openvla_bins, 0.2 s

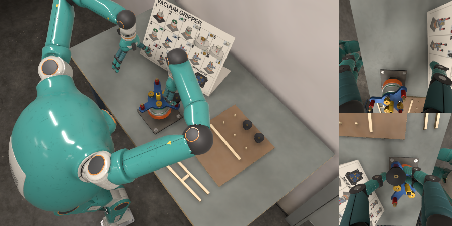R 29 -61 1313, 2 51 86, -77 56 -32, 32, tips 0 -25 145, 12 23 147, -12 24 147. L -163 -230 1439, 0 51 86, 82 -49 30, 126, tips 0 84 140, 12 -83 141, -12 -83 141. Base. Camera 1284, 0 -51 -86

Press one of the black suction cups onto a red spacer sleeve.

128 129 130 128 128 128 28 128 128 128 128 128 128 128 128 128 128 128 128 128 128 128 255 128 128 128 128 128 128 128 128 128 128 128 128
